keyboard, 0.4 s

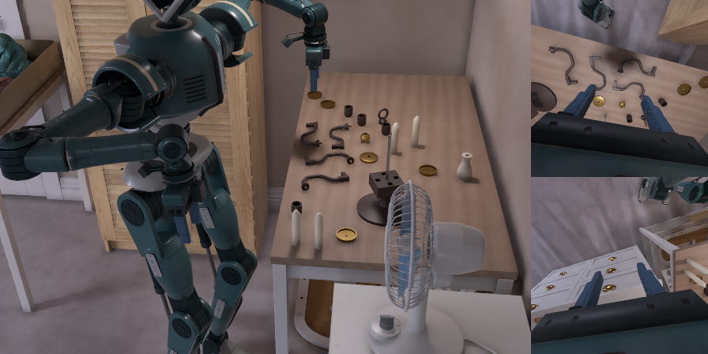R -190 868 1152, 8 100 -2, 22 1 98, 60. L 121 882 1901, 0 100 0, 13 0 99, 80. Base. Camera 1940, -2 54 84, 100 3 0

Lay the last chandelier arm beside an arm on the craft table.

esc
